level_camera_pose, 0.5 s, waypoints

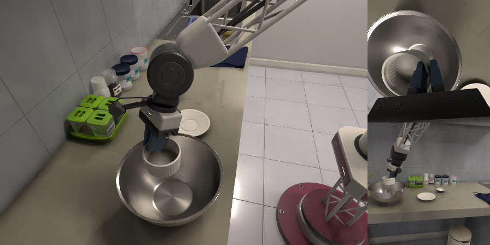R -84 416 379, -27 94 -23, -57 4 82, 11. Camera 592, -2 68 74, 100 2 0
R479604345473594477443504582011

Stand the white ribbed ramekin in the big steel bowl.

R482630342474594476442504581000
